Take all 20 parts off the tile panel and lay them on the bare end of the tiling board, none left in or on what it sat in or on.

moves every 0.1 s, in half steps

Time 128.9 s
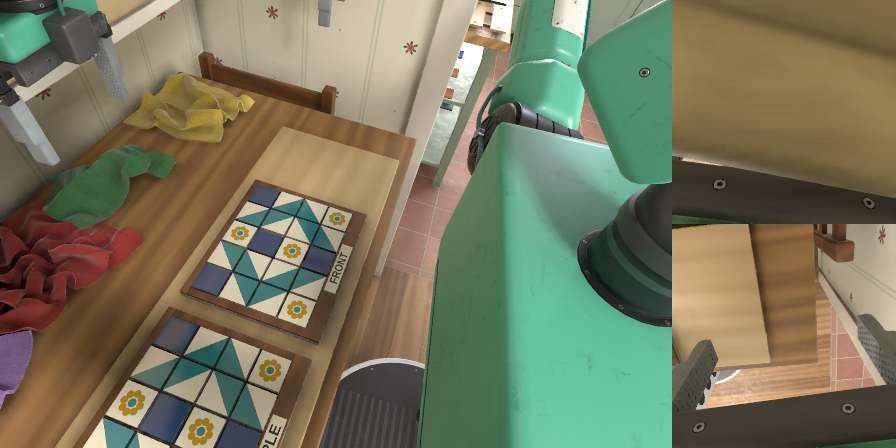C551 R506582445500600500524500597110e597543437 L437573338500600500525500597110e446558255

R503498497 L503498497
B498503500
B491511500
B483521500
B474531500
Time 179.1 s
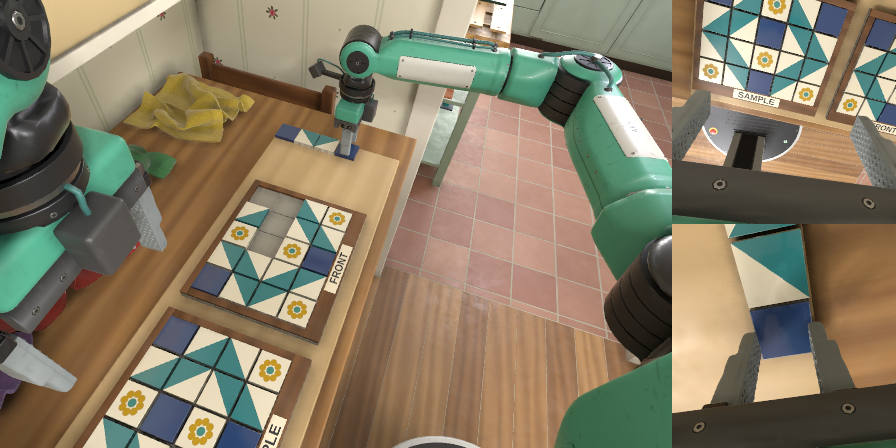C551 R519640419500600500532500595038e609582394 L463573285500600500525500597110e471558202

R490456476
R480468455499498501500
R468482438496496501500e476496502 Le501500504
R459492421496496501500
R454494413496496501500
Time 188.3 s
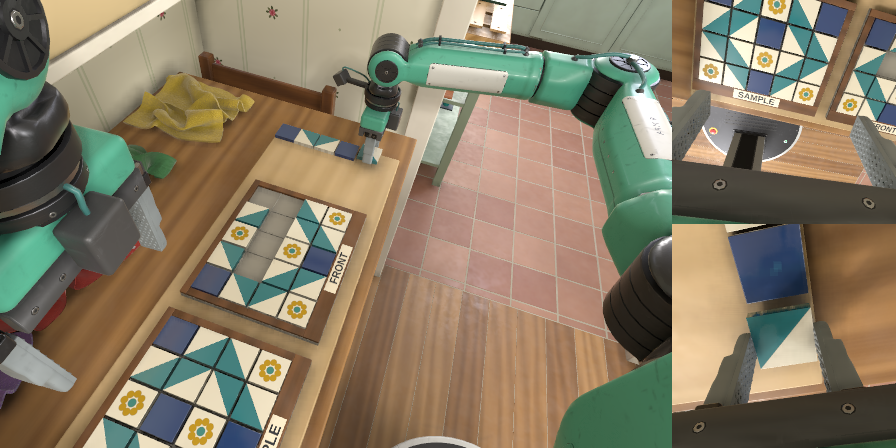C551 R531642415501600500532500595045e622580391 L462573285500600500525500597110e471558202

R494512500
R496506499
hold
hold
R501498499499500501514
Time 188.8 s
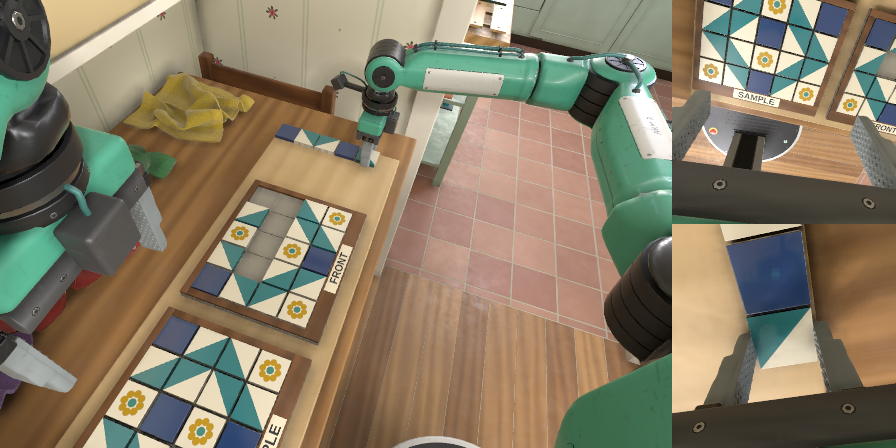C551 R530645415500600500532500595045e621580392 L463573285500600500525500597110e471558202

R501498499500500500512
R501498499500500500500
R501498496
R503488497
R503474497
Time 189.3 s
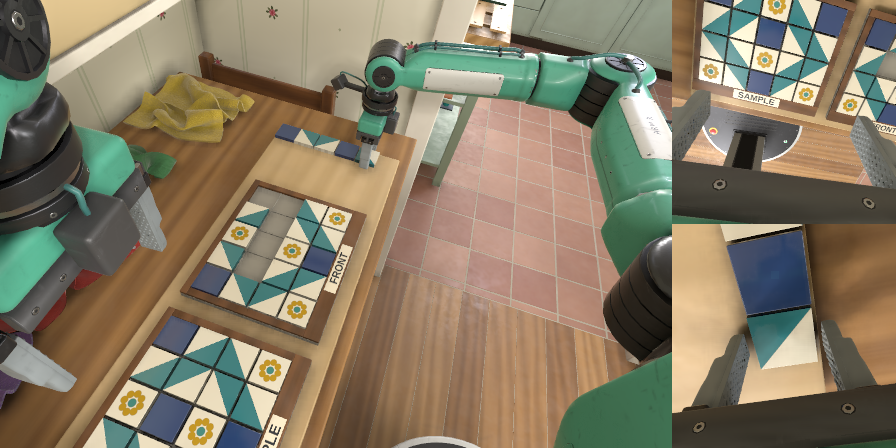C551 R530645415500600500532500595057e621580391 L462573285500600500525500597110e471558202

R497462492
R491456483
R480460466
R468474447
R455488428
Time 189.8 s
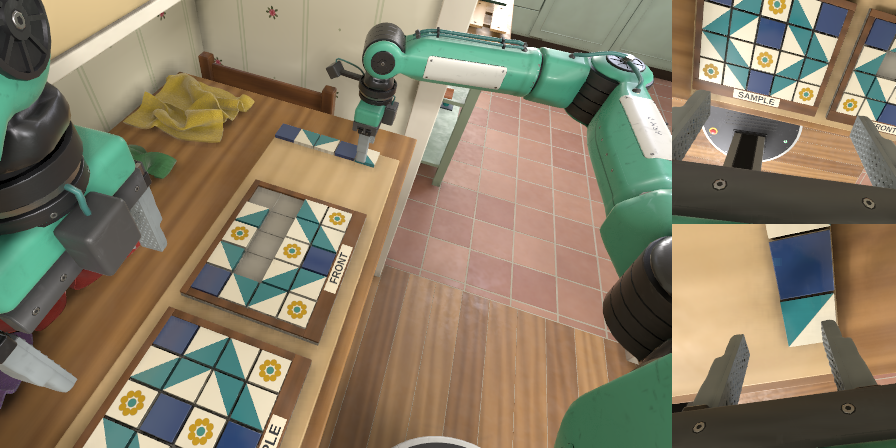C551 R526635408500600500532500595057e619580392 L463573285500600500525500597110e471558202

R447494414
R442498407e442504511
R442498405e435498509 Le501498501
R442498405
R442494407
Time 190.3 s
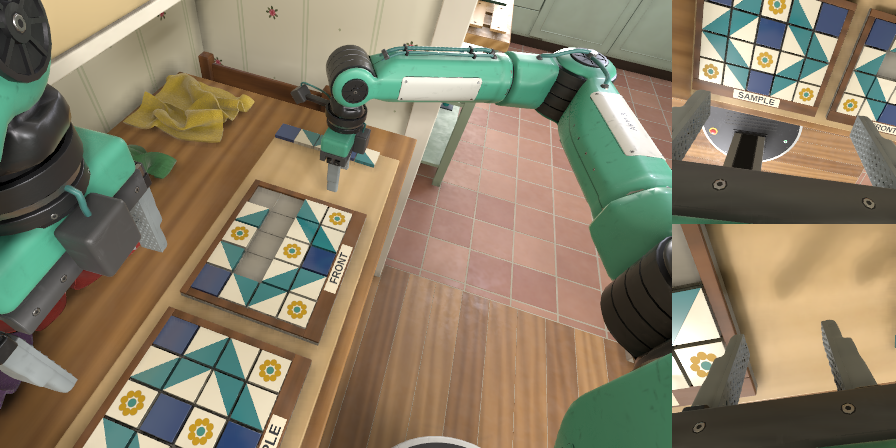C551 R513635387500600500532500595057e604581394 L462573285500600500525500597110e471558201

R444498406
R442498407
R442498407
R444498406
R444498406
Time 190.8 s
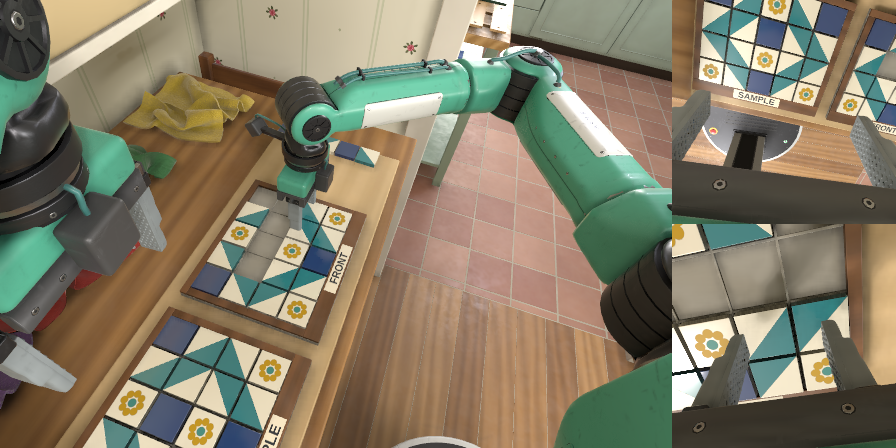C551 R495635360500600500533500595057e582582394 L462573285500600500525500597110e471558201

R441498406e404498482
R441498406
R442496407
R446500412
R452504423
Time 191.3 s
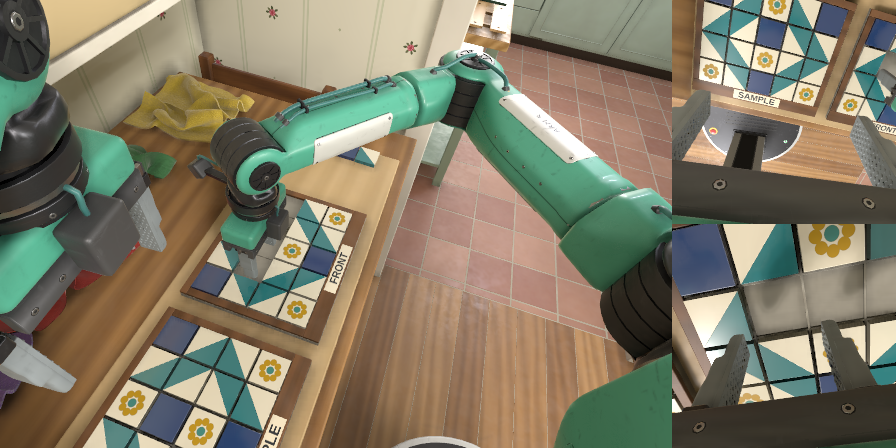C551 R479635336500600500532500595057e557583387 L462573285500600500525500597110e471558202

R462510438
R477514458
R488512478
R497506492
R501500496
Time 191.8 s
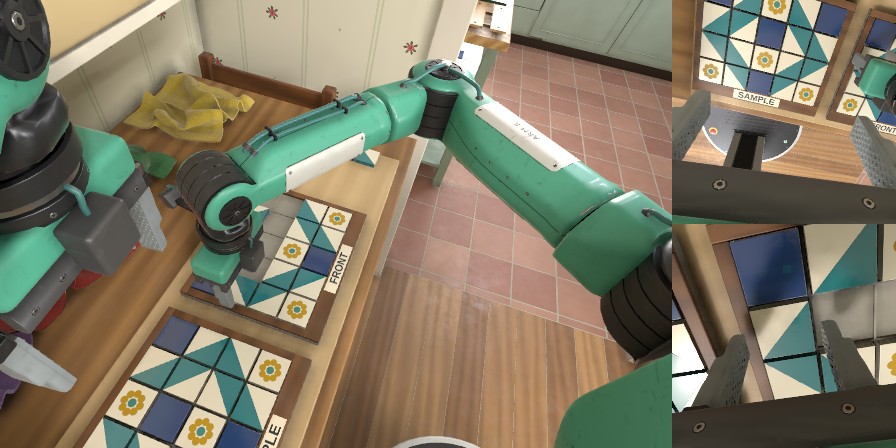C551 R473638326500600500533500595057e548585383 L462573285500600500525500597110e471558202

hold
hold
R501512499e494496497
R501522499e497504497
R501516499
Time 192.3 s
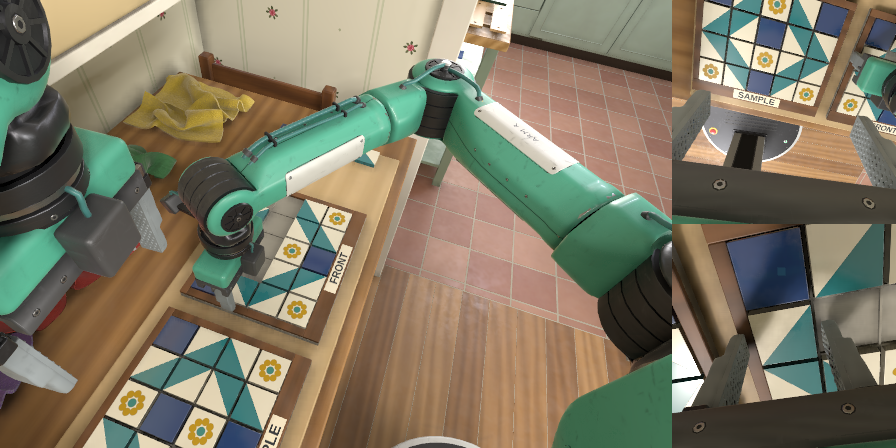C551 R473641326500600500532500595057e548585383 L462573285500600500525500597110e471558202

hold
hold
R503500497501500499500
R503500497501500499485
hold
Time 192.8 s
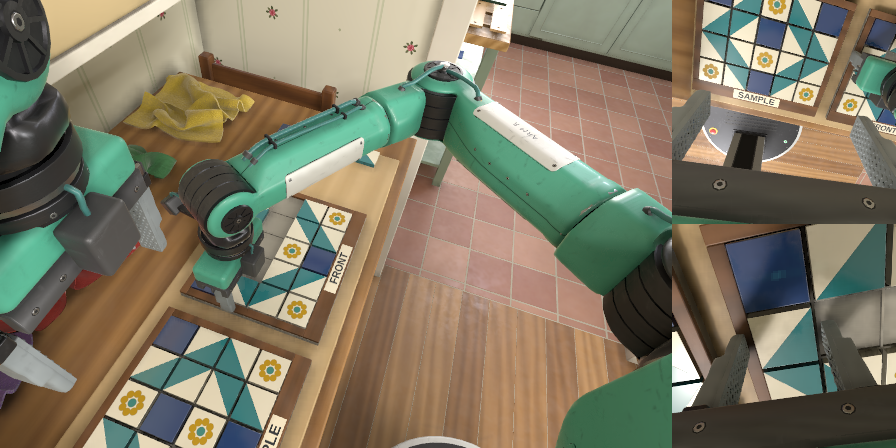C551 R473641326500600500533500595051e548585383 L462573285500600500525500597110e471558201

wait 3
R503500497500500500495
hold
hold
R503488497
R503476500
R507470507
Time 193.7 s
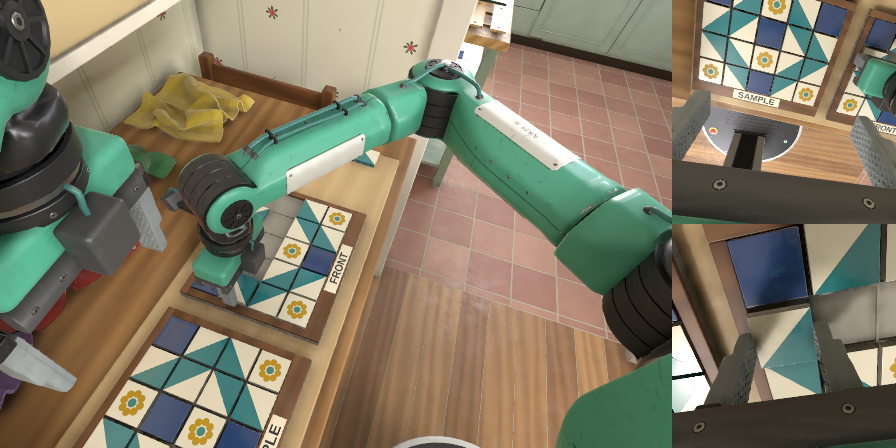C551 R473639327500600500533500595045e548584383 L462573285500600500525500597110e471558201

R516470515
R532478534
R546486550
R557494564
R562496571
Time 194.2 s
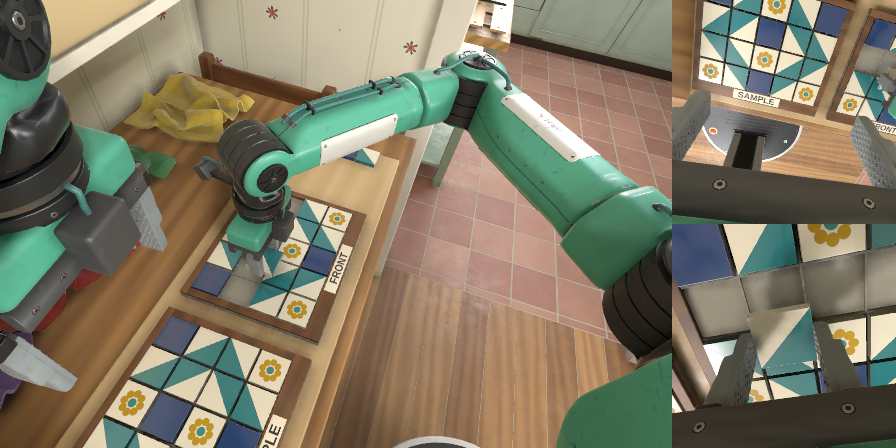C551 R484635340500600500533500595045e561583389 L463573285500600500525500597110e471557201

R565496574
R566496575
R565498577
R563498576
R566498575
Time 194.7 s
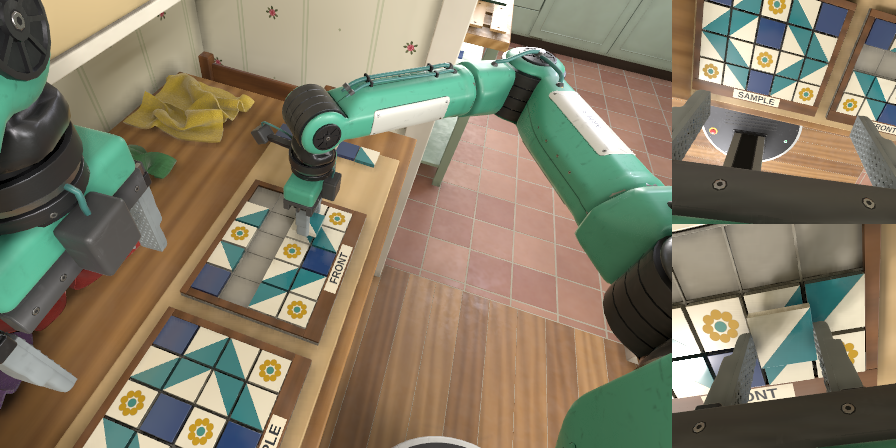C551 R501635361500600500532500595045e586582394 L462573285500600500525500597110e471558201

R566496575
R566496575
R566498575
R565498574
R563496576
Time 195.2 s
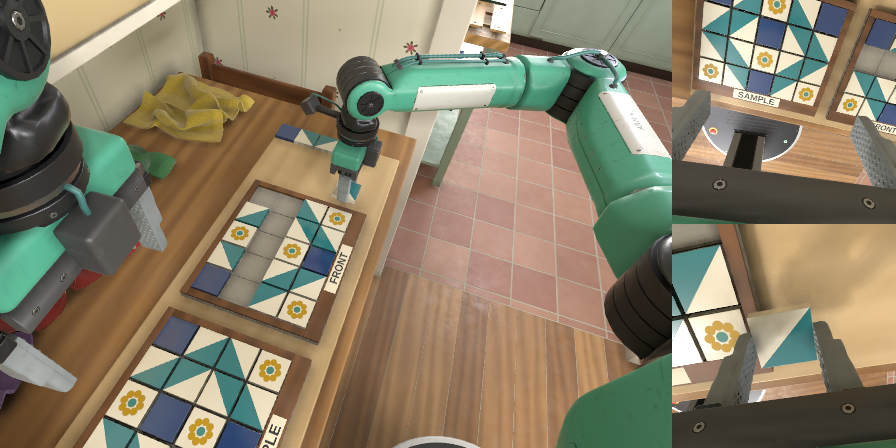C551 R519635382500600500532500595045e610580394 L463573285500600500525500597110e471558201

R563496576e565498488
R563498576e562500485
R566498575e561500486
R566496575e552498487
R559502569e544498487
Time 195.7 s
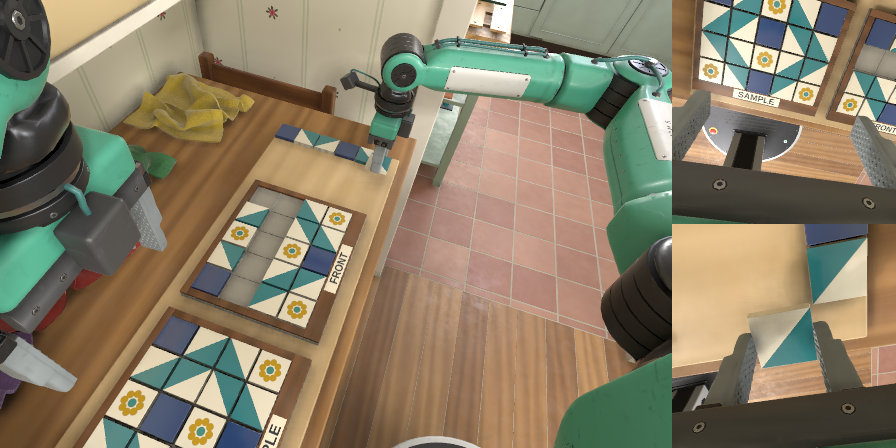C551 R536635403500600500532500595045e627580390 L463573285500600500525500597110e471558201

R550510557e534498491
R536518541e518498493
R523522525e508500497
R510526510
R503524500
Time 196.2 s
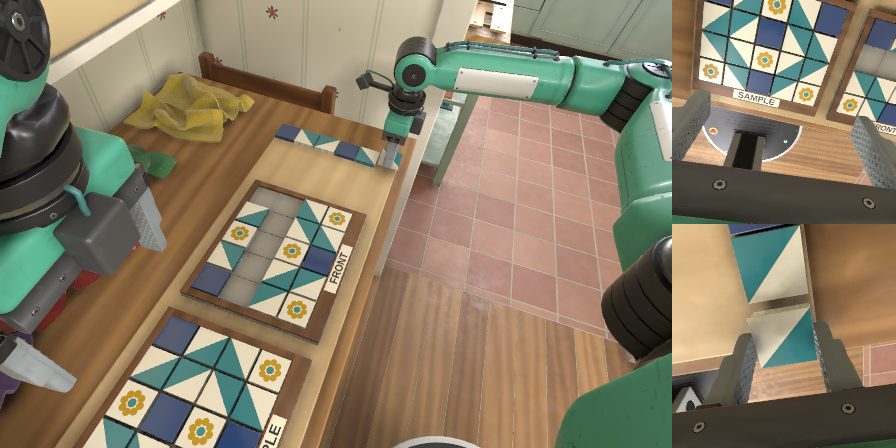C551 R542641411500600500532500595045e633579387 L462573285500600500525500597110e471558201

R499520499
R496512499
R496504499
R499500499
hold
hold
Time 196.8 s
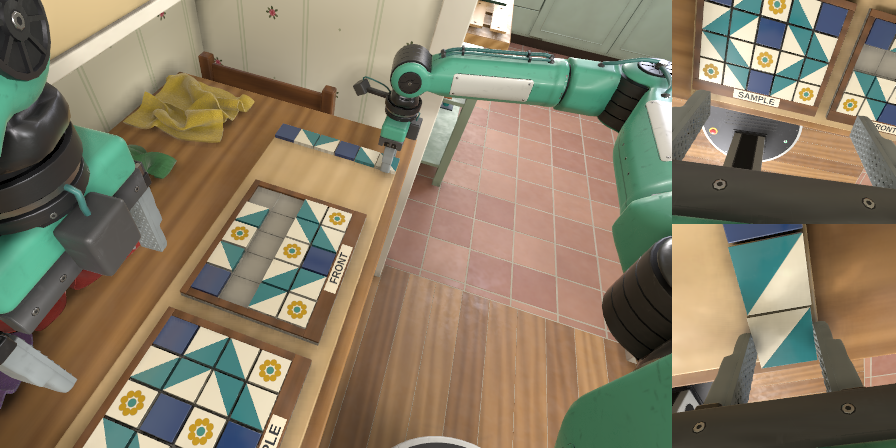C551 R541644411500600500532500595045e632579388 L463573285500600500525500597110e471558201

R501498499500500500514
R501498499500500500512
hold
hold
R501490496
R501476496
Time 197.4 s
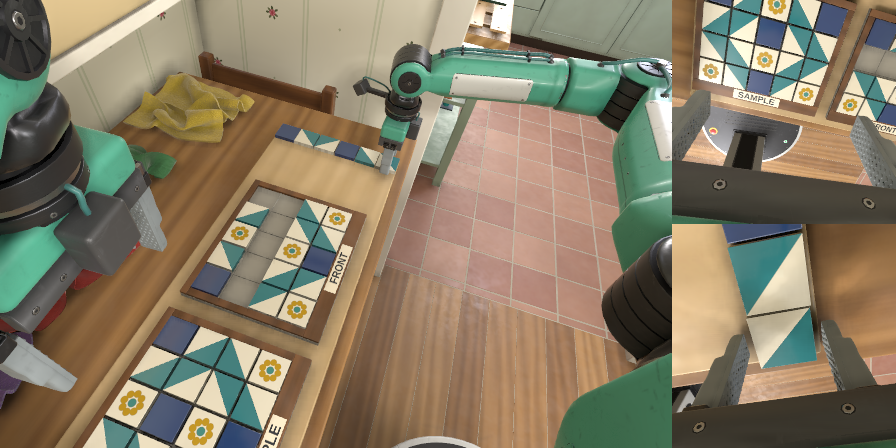C551 R541644411500600500532500595057e632579388 L462573285500600500525500597110e471558201

R496462496500504500500
R487456490500508500500
R470462476500520500500
R450476462500534500500
R430488451501546499500
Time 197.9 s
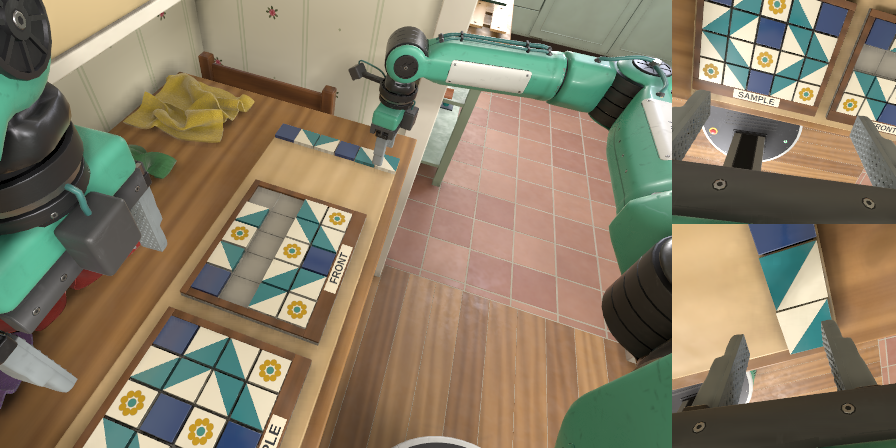C551 R535635407500600500546500589057e627580390 L463573285500600500525500597110e471558201

R417494445501554499500
R411498439501558501500
R413498438501560501500
R413498438500560500500
R411498439500560500500e404502510
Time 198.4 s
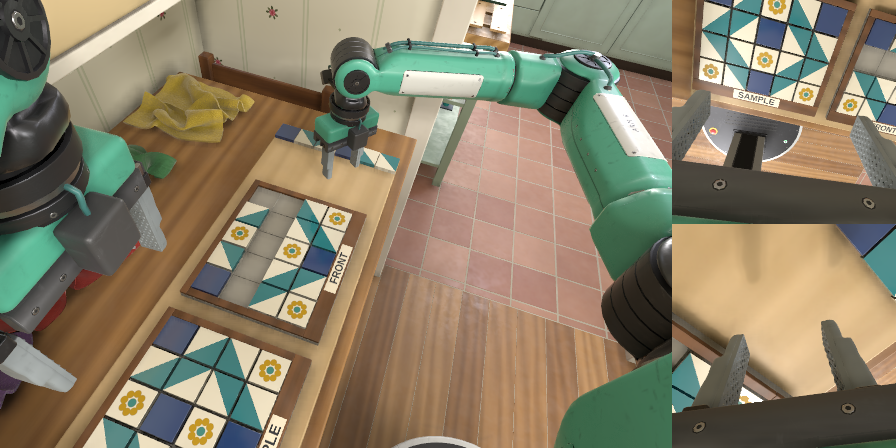C551 R514635393500600500582499558057e605582394 L462573285500600500525501597110e471558201

R411498439501560501500e401500504
R410496438501560501500e401500499
R410498438501560501500e398504493
R411496439501560501500e398502487
R417500442501558501500e405504483
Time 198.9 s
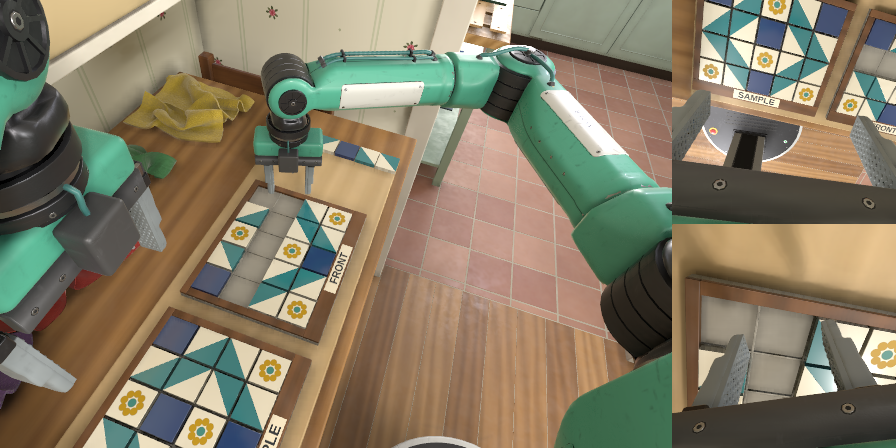C551 R487635375501600501600499500057e579582393 L462573285500600500525500597110e471558201

R426504447500552503500e415502481
R443510458499540501500e436506482
R464512474500526500500
R481512485501514501500
hold
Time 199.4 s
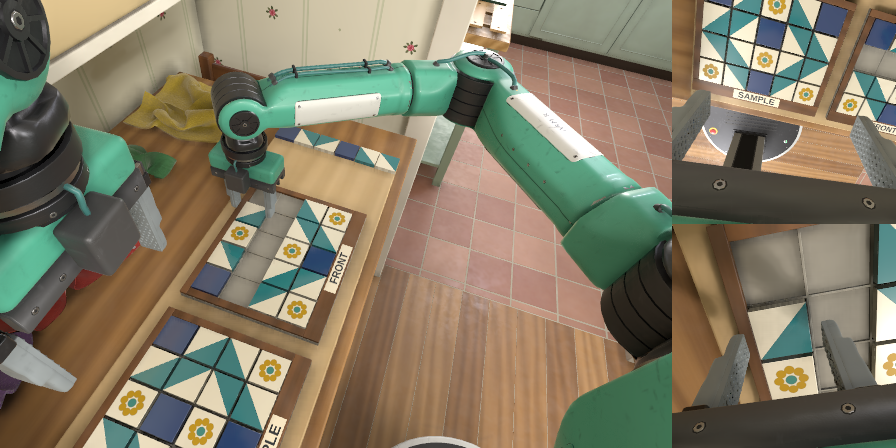C551 R473638366501600500595500468057e564583390 L462573285500600500525500597110e471558201

hold
hold
R500512497
R499524499
R500520497
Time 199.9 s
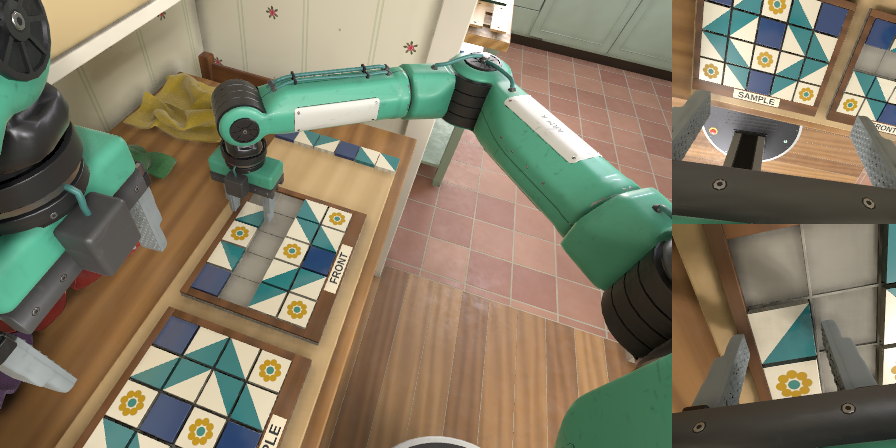C551 R473641366500600500595500468057e564584390 L462573285500600500525500597110e471558201

hold
hold
hold
R501500499499500499485
hold
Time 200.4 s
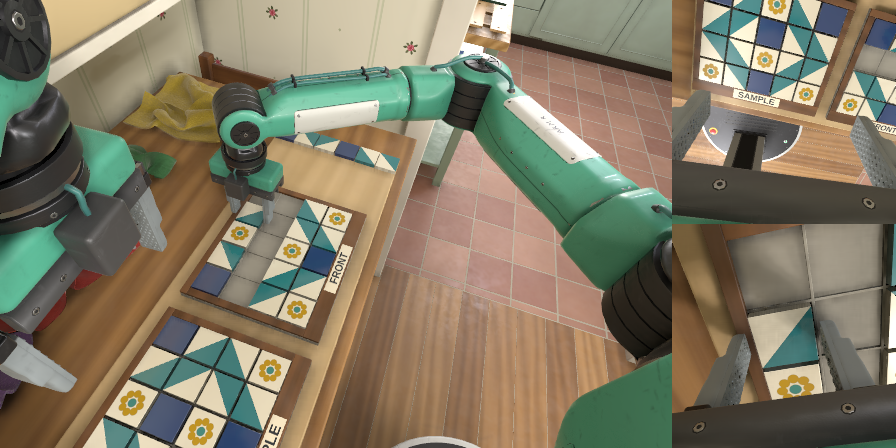C551 R473641366500600500595500467046e564584390 L463573285500600500525500597110e471558201

hold
hold
R503494497500500500495
R503482497
R503472503
R506468511
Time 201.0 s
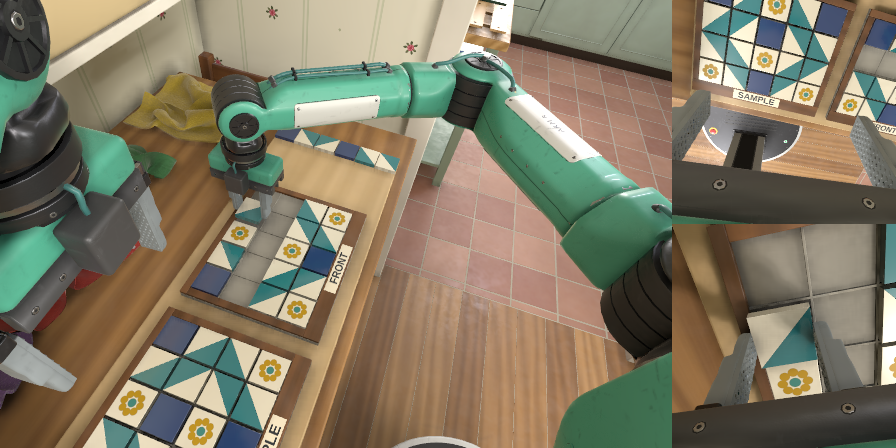C551 R473638367500600500595500467045e564584390 L462573285500600500525500597110e471558201

R513474527
R522482549
R529490567
R534494580
R535498584e538496509
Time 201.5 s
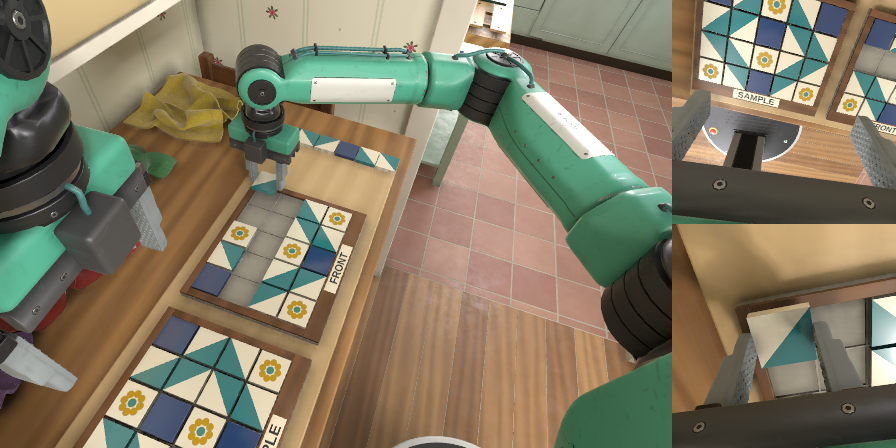C551 R480635383500600499595500467045e572583392 L463573285500600500525500597110e471558201

R537498589e534492508
R537496589
R537496586
R535500582
R531506575
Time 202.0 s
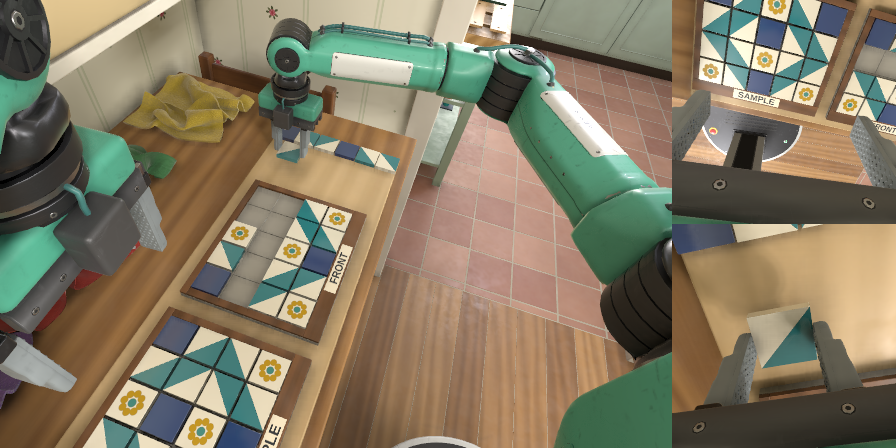C551 R489636407500600499595500467045e581582394 L463573285500600500525500597110e471558201

R523512556
R517520537
R512524520
R504524507
R501520501
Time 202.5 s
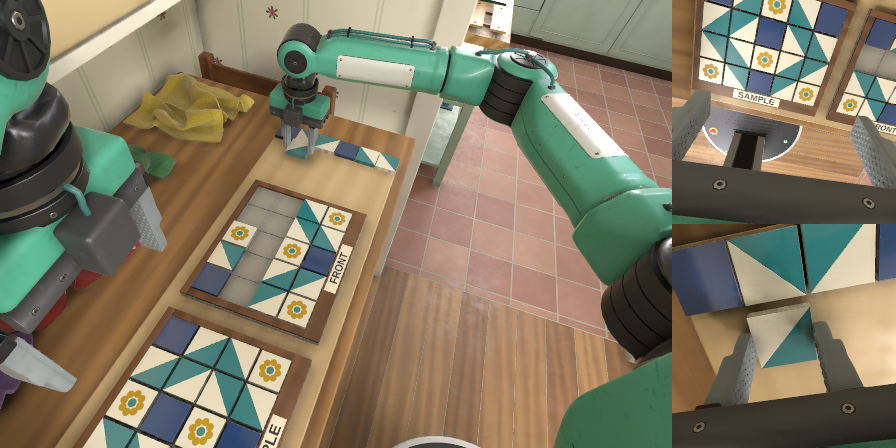C551 R492642415500600500595500467045e584584394 L462573285500600500525500597110e471558201

R503516503
R504510501
R503502500
hold
hold
R503500497500500500514
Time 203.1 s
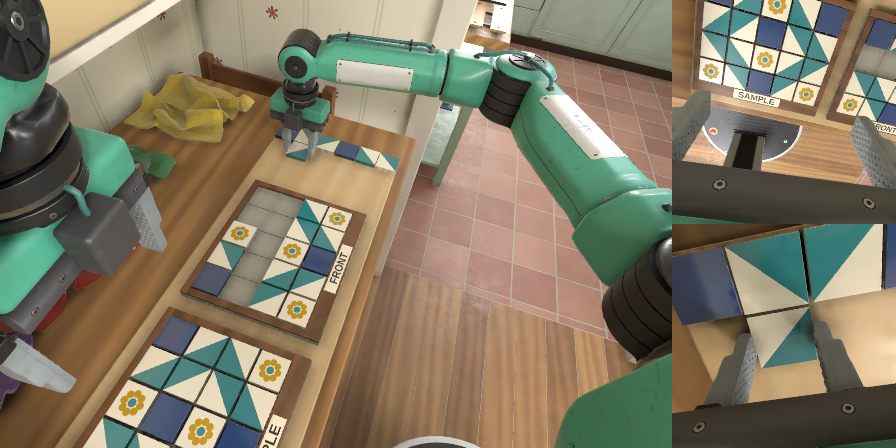C551 R492644415500600500595500467045e583584394 L462573285500600500525500597110e471558201

R503500497500500500512
hold
hold
R500492497
R500482497
